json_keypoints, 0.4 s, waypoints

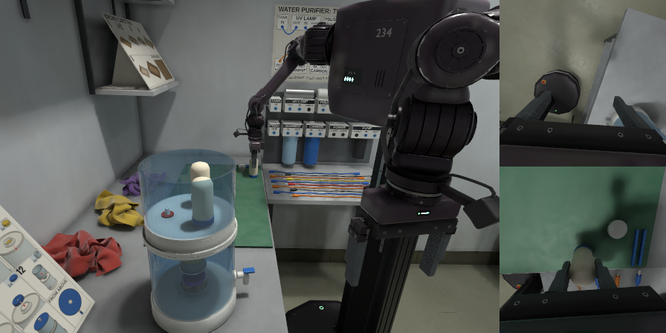R 48 -618 835, 0 0 -100, -46 -89 -1, 41. L 383 298 1046, 0 0 -100, 94 -33 0, 110. Base. Camera 726 469 1322, -48 -80 -36, -86 50 3
{"right": {"points": [47.7, -618.4, 955.2, 62.3, -590.6, 835.4, 34.2, -645.1, 835.0]}, "left": {"points": [383.2, 298.0, 1166.1, 444.0, 276.0, 1045.8, 321.4, 319.4, 1046.3]}, "base": [0.0, 0.0, 0.000]}

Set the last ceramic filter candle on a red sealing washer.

{"right": {"points": [46.9, -618.5, 986.4, 59.6, -595.1, 866.6, 35.9, -640.8, 866.2]}, "left": {"points": [383.2, 298.4, 1166.1, 443.9, 276.2, 1045.9, 321.3, 319.5, 1046.3]}, "base": [-0.1, -0.5, 0.000]}
